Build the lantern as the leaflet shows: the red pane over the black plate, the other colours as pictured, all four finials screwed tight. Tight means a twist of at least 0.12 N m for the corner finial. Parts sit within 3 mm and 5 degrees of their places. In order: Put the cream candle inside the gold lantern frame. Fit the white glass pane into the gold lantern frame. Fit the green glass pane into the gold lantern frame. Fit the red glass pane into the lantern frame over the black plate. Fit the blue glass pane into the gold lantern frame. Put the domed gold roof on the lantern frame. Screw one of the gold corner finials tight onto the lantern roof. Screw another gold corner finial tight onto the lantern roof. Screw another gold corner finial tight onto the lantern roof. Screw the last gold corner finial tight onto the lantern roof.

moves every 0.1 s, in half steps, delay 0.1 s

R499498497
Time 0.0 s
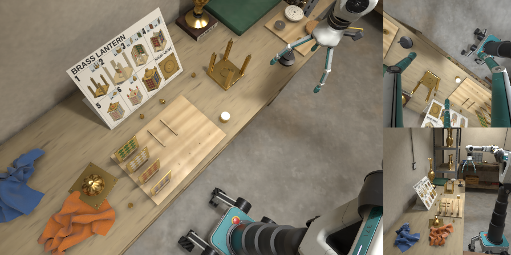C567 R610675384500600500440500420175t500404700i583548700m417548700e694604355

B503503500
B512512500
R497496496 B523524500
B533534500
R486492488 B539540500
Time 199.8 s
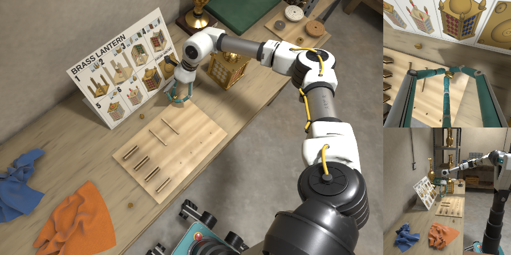C567 R505741383475595482577530556014t500488698i513506699m486506699e599644357

R527502495488428512500
R525510495487432509500i491499498
R519516494488438507500m510498497
R512518495493458505500
R506518496497478501500
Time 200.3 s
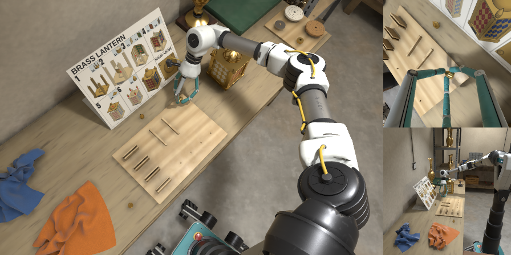C567 R511743381482591462539542582015t500488698i513506700m486506699e591649357

R504512497
R502506496
Ri490499497
hold
R502498496m509498497
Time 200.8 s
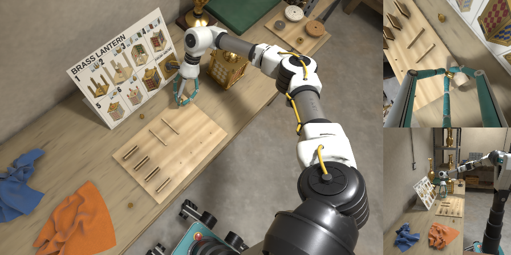C567 R511745381484591461534542584015t500488698i513506700m486506699e590650356

R501498498
hold
hold
Ri491498497
R500500496
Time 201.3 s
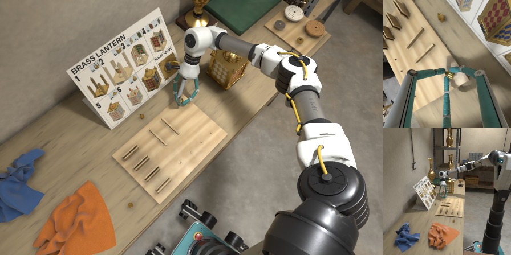C567 R511745381484591461534542584015t500489698i513506699m486506699e590650356

R500502496
R502506496
R501506498
R501506498m510498497
R499504497
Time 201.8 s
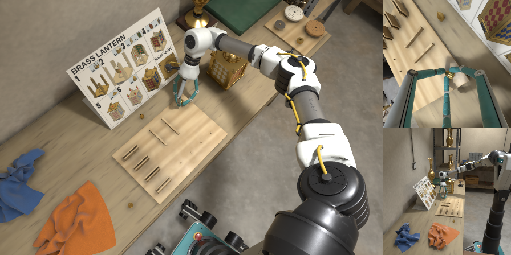C567 R511747381484591461534542584014t500489698i513506699m486506699e589651356

R502504496
R502504496
R502504496
R499504497
Ri491499497
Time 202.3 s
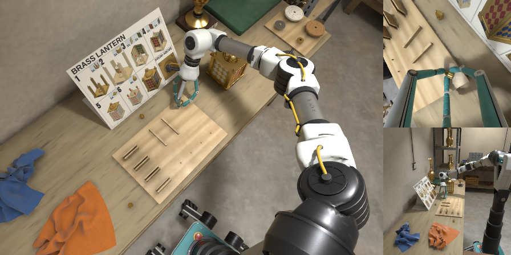C567 R511748381484591461534542584014t500489698i513506699m486506699e589652356

R502496496
R502496496
hold
hold
hold
hold
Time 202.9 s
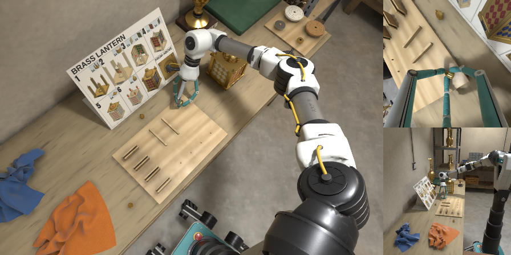C567 R512748381484591461534542584014t500488698i513506699m486506699e589652356

hold
Rt500501500i496500499m504499499
R499496497t500499500i501500500m499500500
Rm499501500
Rt500498500i501501500m499501500
Rt500497500i502502500m499501500
Rt500496500i503502500m497502500
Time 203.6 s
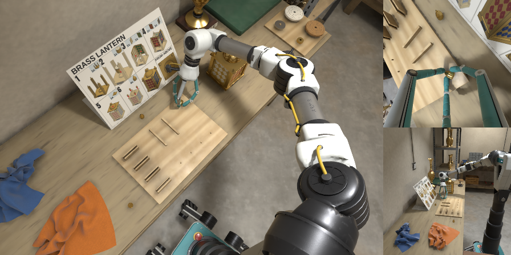C567 R511748381484591461534542584019t500486698i515507699m484507699e589652356

Ri503502500m496503500
Rt500498500m497502500
hold
Ri501501500m499501500
R502494496t500495500i505504500m496504500
R502492496t500494501i505505500m496505500
R502478496i505505501m496505501
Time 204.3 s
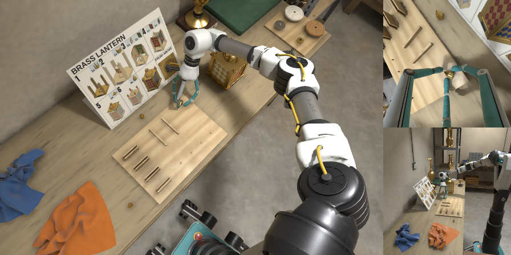C567 R512748381484591461534542584034t500478698i521511699m479512699e589651356

R501458498t500498501i501502501m499502501
R501450498498516504500i499499500m501499500
R504460496493542505500
R507478495491550505500e554484495
Re530476502
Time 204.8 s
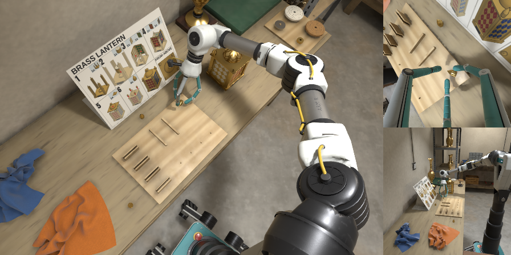C567 R512741381476589462547545576036t500476699i522512699m478512699e597648356

Re507470508
Re495468511
Re490470511
Re491470509
Re488470510
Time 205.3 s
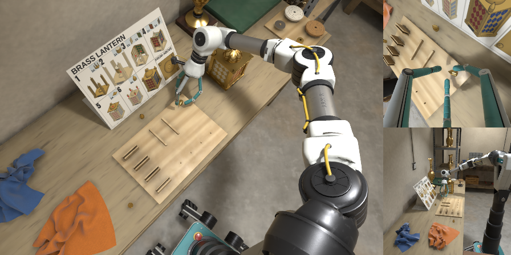C567 R511741381473589463552546572036t500476699i522512699m478512699e597641358

Re489472508
Re487470509
Re484470510
Re485470508
Re479470510
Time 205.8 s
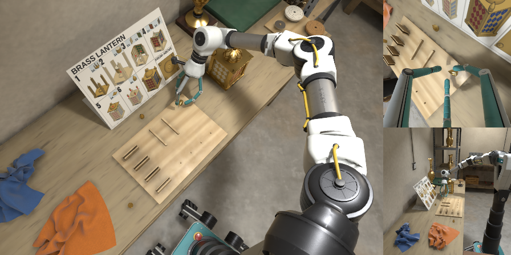C567 R511741381473589463552546572036t500476699i522512699m478512699e595634360

Re480470508
Re481470506
R501496498500506500500e489472504
R504494496496536504500i499500500m501499500e522474500
R509492495493570510500
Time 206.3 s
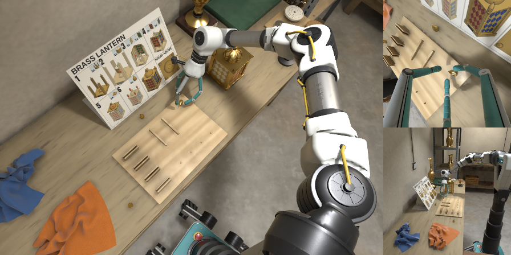C567 R511740381471588463555547569036t500476699i521512699m479512699e593627362

R515492492491596513500
R514490489491606518500
R509490487493608519500
R506490487495604520500
R504490488497582514500
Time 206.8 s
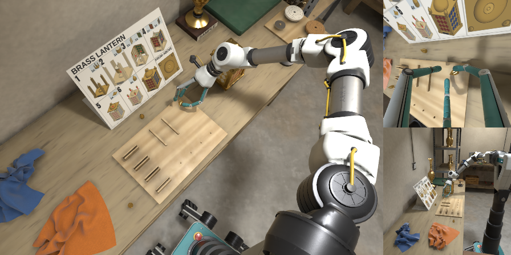C567 R511739382443582491581557513035t500476699i521512699m479512699e616624355

R503492490499558511500
R499490493501540507500
R500494491501534507500
R498492490502532505500
R495488488501530507500
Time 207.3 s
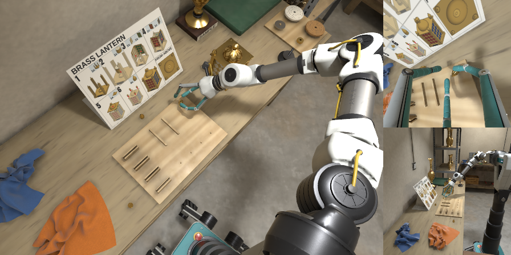C567 R512739382439578512577562485035t500476699i521512699m479512699e621622353

R492486489503536508500e505492498
R495490488504558511500e507514495
R503496484506584510500
R509498482509604509500
R499492484513610511500
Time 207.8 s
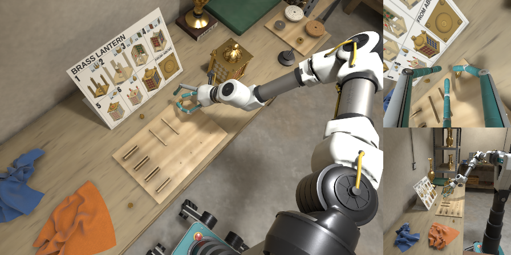C567 R511737383445573541558568456034t500476699i521512699m480512699e617624355

R489492486516610512500e370566536
R488492488518610509500e362592526
R488492488519610507500e355614509
R487492487519608503500e345610497
R486496488520602501500e343590489
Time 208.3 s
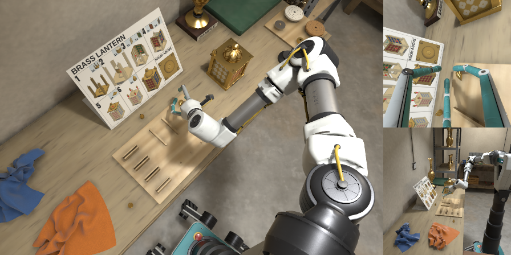C567 R512735384489563577508577437034t500476699i521512699m480512699e589641360

R485498490516588499500e355568482
R490504493512560499500e401542484
R494508495
R500510496
R501508498
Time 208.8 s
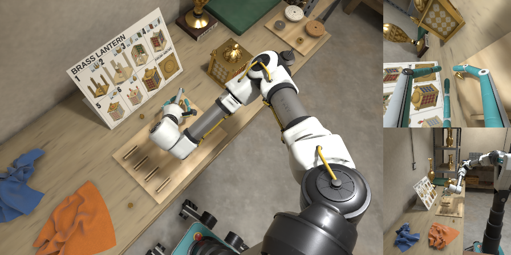C567 R513736383522557579484582445034t500476699i521512699m480512699e570650357

hold
hold
hold
R500500496
R500514491500496500500
R499532488500492500500
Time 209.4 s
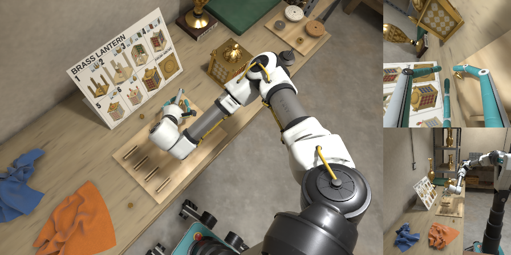C567 R512737383522557579484582445034t500476699i521512699m480512699e569651357

R499542488
R499540493
R500526496
hold
hold
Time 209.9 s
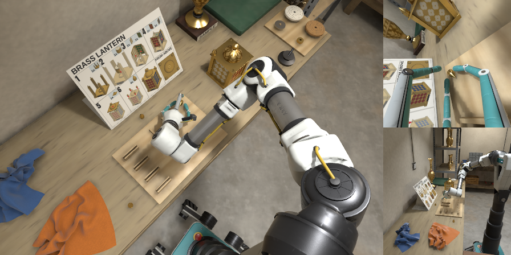C567 R512745382519557580486582444034t500476699i521512699m480512699e568654355

hold
R501498498
R501500498
R501502498
R501504498
R499504497
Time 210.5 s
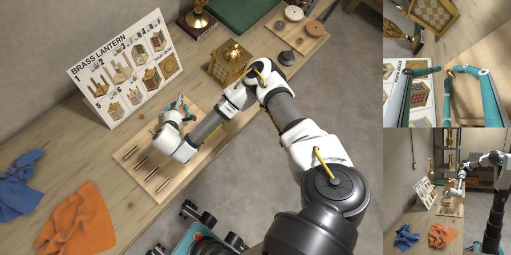C567 R512746382519558580486582444034t500476699i521512699m480512699e568655355

R499506497
R499506497
R501506498
R502504496
R502502496
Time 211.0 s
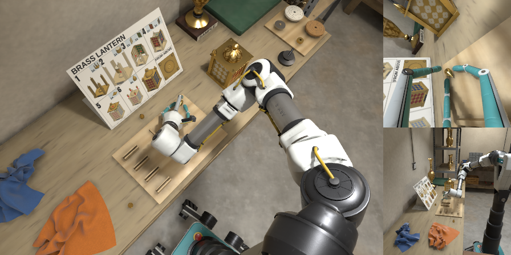C567 R512747382519557580486582444034t500476699i520511699m479511699e568655355

hold
R501500498m500502500
hold
Ri501503501
R501498498m501503501
hold
Ri501504501
hold
Rm500503500
hold
Rt500502500i498501500m503500500
R501500498499500497500t500505500i496499500m504498500
Ri496498500m504498500
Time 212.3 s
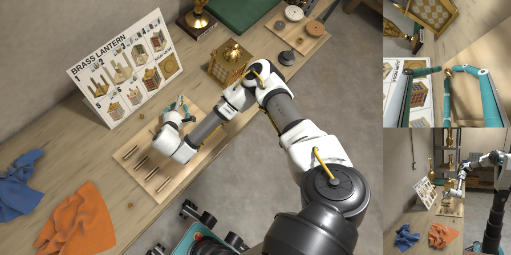C567 R512748382519558580486582444029t500479699i519510699m482510699e568655355

Rt500505500i496498500m504498500
Rt500505500i496498500m504498500
Rt500501500i499500500m501500500
Rt500504498i493497498m506497498
Rt500505498i492496497m508496497
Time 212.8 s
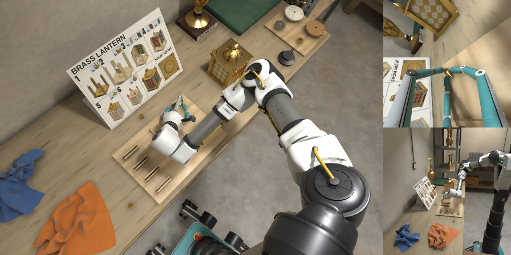C567 R512748382519558579487582444018t500485699i514508699m486508699e567656355

hold
R501496498
R501486498497500501500
R503474499490500502500
R502470501477500506500
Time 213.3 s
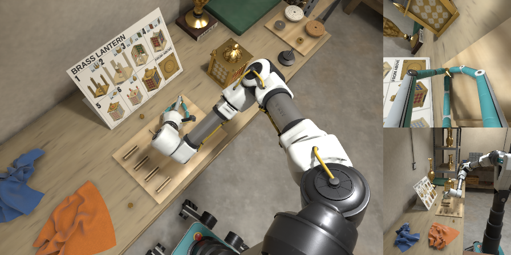C567 R512747382519559578487581442014t500488698i513506698m487506698e569654355

R503474504464500509500
R503480508457500510500
R504484511454500511500
R503486513454500511500
R505488513454500511500i493498498
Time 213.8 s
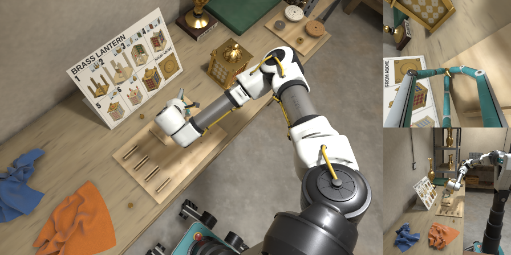C567 R512744383515580558482560422014t500488698i513506698m487506698e581644359

R504488515454500511500
R504488515454500513500
R504488515454500513500
R504490515454500513500
R505492516454500511500
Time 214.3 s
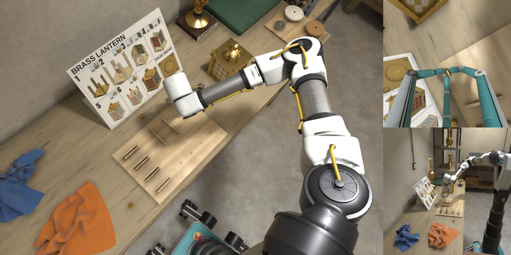C567 R513744384507596528478529407014t500488698i513506698m487506698e591636361

R504494515454500511500
R503496513454500511500
R503502508453500510500
R503504508453500510500
R502506505454500511500e476500504
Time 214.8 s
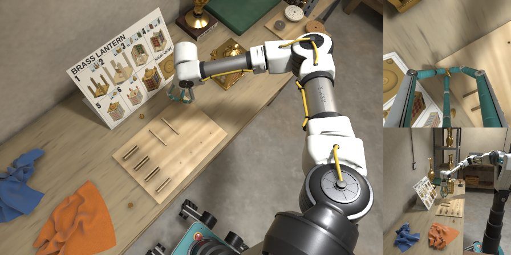C567 R513745385500600494477494403014t500488698i513506698m487506698e592634361

R501504503469500509500
Rm507499498
R501498498495500502500
hold
hold
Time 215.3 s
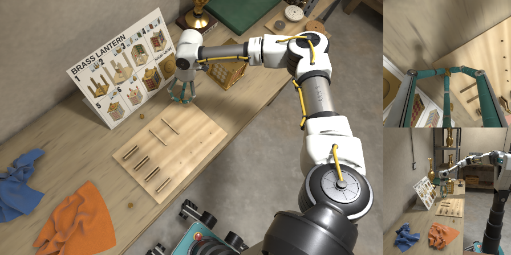C567 R513745385496598480478479405014t500488698i513506698m487506698e590633361

hold
hold
R500500496
R500502496
R500504496
R502504496
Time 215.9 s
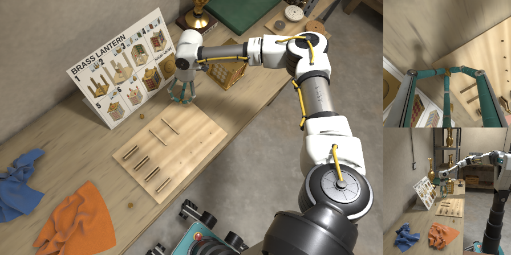C567 R513746385496598479478479405014t500488698i513506698m487506698e590634361

R502504496
R501504498
R501506498
R501496498
R500496496
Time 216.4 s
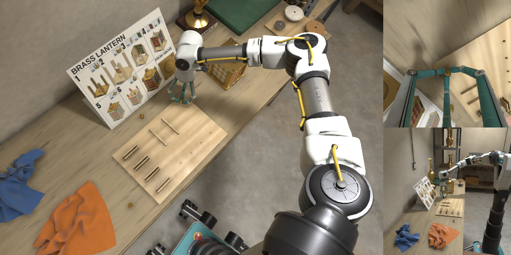C567 R513747385496598480478479405013t500488698i513506698m488506698e589634361

hold
hold
hold
hold
R502496496i495499499m505499499
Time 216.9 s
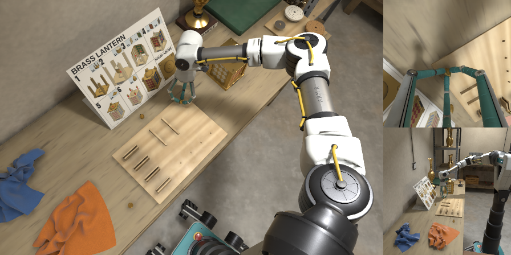C567 R513747385496598480478479405013t500488698i513506698m488506698e590634361

R502494496t500501500i498500500m502500500
R501492498t500499500i501500500m499500500
R499488497i501500500m499500500
R499468497t500498500i501501500m499501500
R500448496504498500500t500500499i499500500m501500500
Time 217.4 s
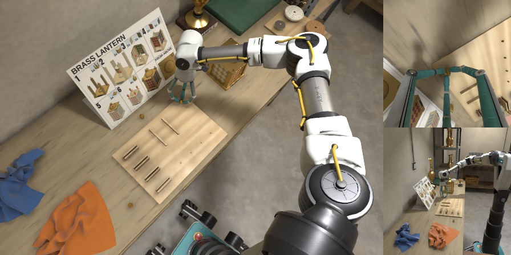C567 R513745385496598479478479405016t500487698i514507699m486506699e590634361

R500436491524488496500t500497500i502501500m498501500
R500440482541478494500t500492501i505504500m495504500
R497462483539480493500t500492502m494504501
R497488487t500494502i504503501m496503501
R500504496
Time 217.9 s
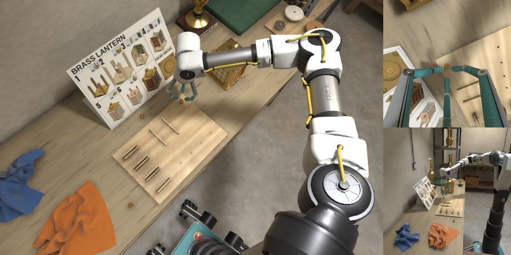C567 R513736384500600500488500401030t500478699i519511699m481510699e596630361

R499508497t500499500m499501500
R501504498
hold
hold
hold
R500518496
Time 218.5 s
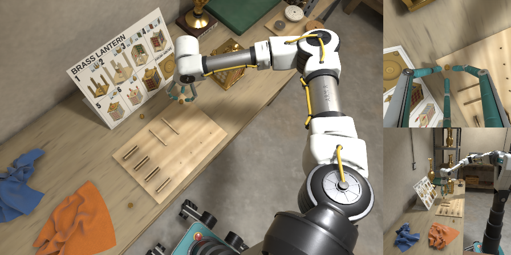C567 R513737384500600500488500401033t500477699i520511700m480511700e595630361

R501536494501498503500
R503548495
R502544496
R502528496
R500514496
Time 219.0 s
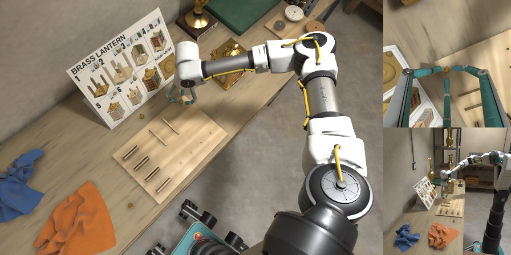C567 R513745384499600500489500401033t500477699i520511700m480511700e594634361

hold
hold
hold
Rt500505500i495497500m504498500
hold
Rt500505500i495497500m504498500
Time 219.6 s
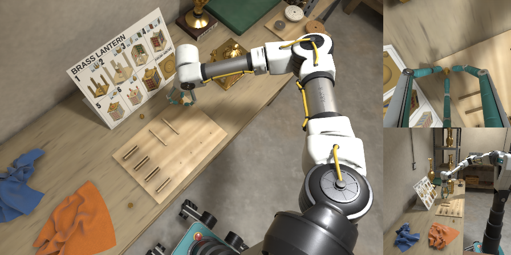C567 R513746384499600500489500401027t500480699i517510700m482510700e594634361

Rt500505500i495497500m504498500
Ri495498500m504498500
Rt500505500i495497500m504498500
Rt500500501i499500500m504498500
Rt500499500m504497500
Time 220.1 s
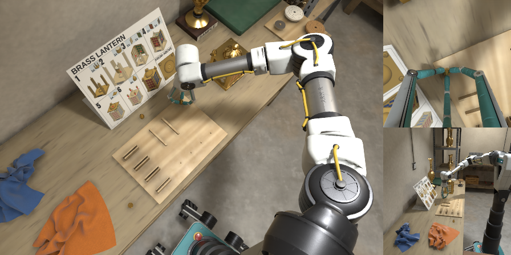C567 R513746384499600500489500401015t500486700i511507700m488507700e594634361

Rt500505498i494496497m505497498
Rt500509497i489493496m508495497
hold
Ri491494497m507496497
hold
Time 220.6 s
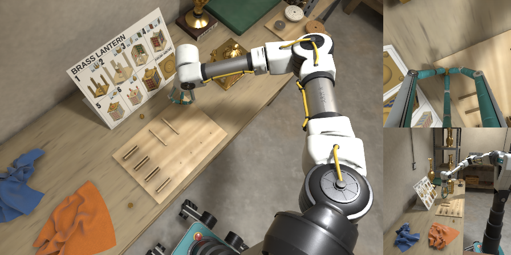C567 R513746384499600500489500401012t500487699i510506699m489506700e594634361

hold
hold
R503474499500498500500
R511448501500492500500
R533418510500480500500e544462497
R560404518500468500500e564454492
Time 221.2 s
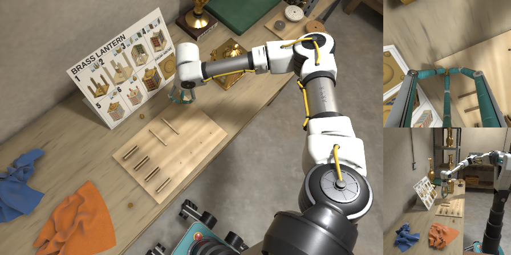C567 R514742384499600500491500400012t500487699i510506699m489506699e597631361

R582402529500458500500e581452484
R595404533500454500500e589458477
R600408536500450500500e587462474
R604412538501448498500
R607416537501448498500i493493497m508495497
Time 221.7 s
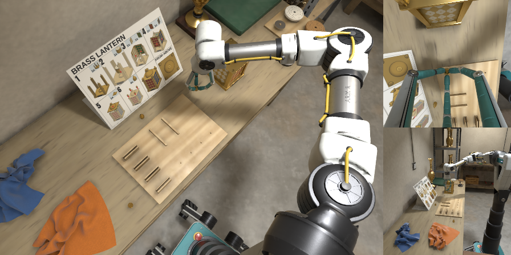C567 R532722391499600500522500403012t500487699i510506699m489506699e616621356

R610420539501448498500
R612424540500450500500
R609432541500452500500
R597452534500460500500
R578474527501468498500
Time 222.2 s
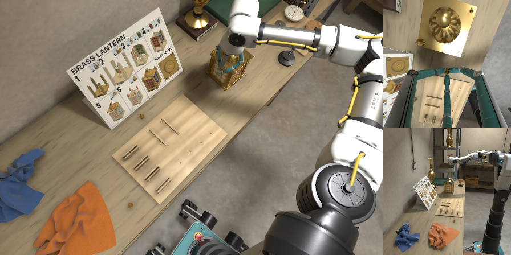C567 R555707400499600500556501417012t500487699i510505699m489506699e632617347

R547496517
R523508507t500509497i490493496m509494496
R504512500t500510496i489492495m511493495
Rt500511496i488491495m512493495
R500502496
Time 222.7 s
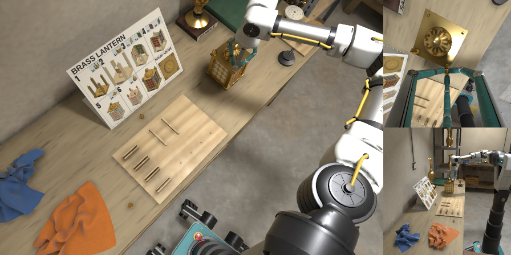C567 R563707404499600500565501424011t500488699i510505699m490506699e634616346

hold
hold
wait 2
R500498500
R501500503
R502502505498498499500m511492495
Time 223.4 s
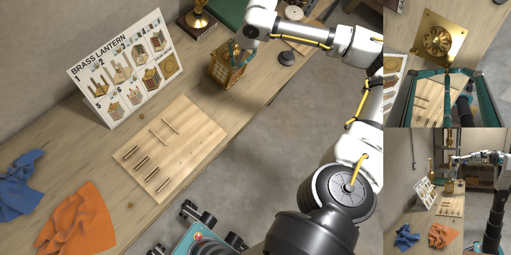C567 R563707404499600500564501424011t500488699i510505699m490506699e634616346

R504502506
R504504504
R503504504
R502506501
R503508499
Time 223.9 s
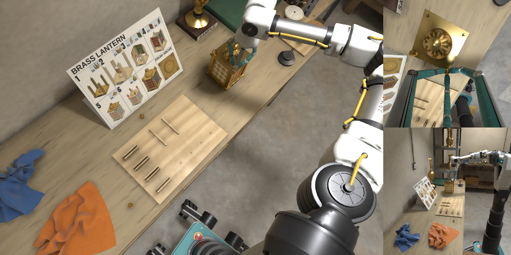C567 R564709405500600499565500424011t500488699i510505699m490506699e633617347

R501510498
R502510496
R499508497
R500506496
R500504496
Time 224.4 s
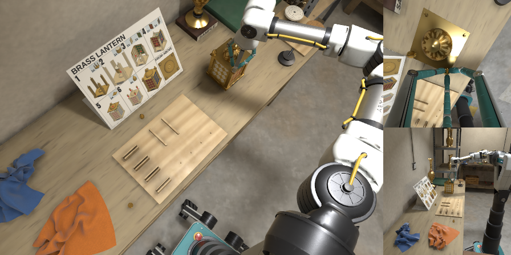C567 R564711406500600499565500424011t500488699i510505699m490506699e632617347

R502504496
R502504496
R502506496t500512496i486490494m512492495
R502496496m512491495
hold
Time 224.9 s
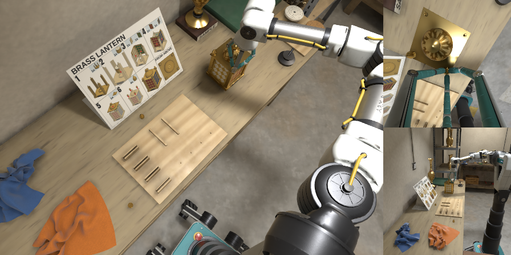C567 R564712406500600500565500424010t500488699i509505699m490505698e632617347

hold
Rt500514495i486490494m514491494
Rt500515495i484489493m515490493
hold
R500496496t500511497i489492496m510493496
R500492496t500510497
R499488493t500511496
R496484485
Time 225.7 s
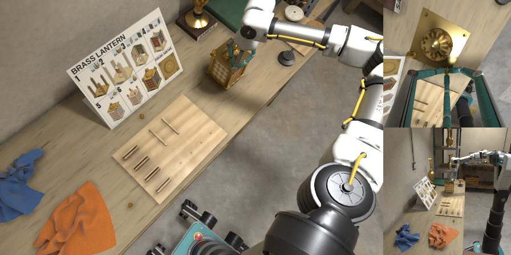C567 R564711406500600499565500424010t500487699i510504699m490505698e632617347

R493480479t500513495i487492494m511493495
Rt501510497i488493495m506496497
R495492484t501505499i493497497m495503502
Rt500502500i493499498m498502502
Rm500501501
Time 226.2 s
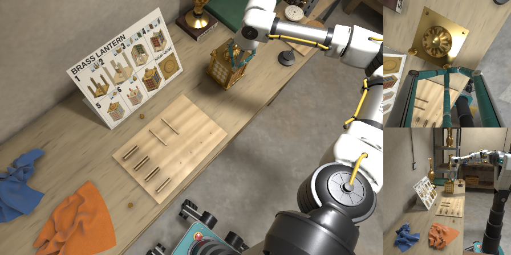C567 R563709403500600500565500424000t500493697i506502698m494503697e633616346

Rt500503499i493498498m504498499
Rt500505499i492497497m506497498
Rt500498502i500501502m499501502
Rt500500502i499500502m500500502
Rt500502501i497500501m501500501
Rt500504500i496499500m503498500
Rt500501500i497499499m501499500
R502496496t500504498i493496497m506497498
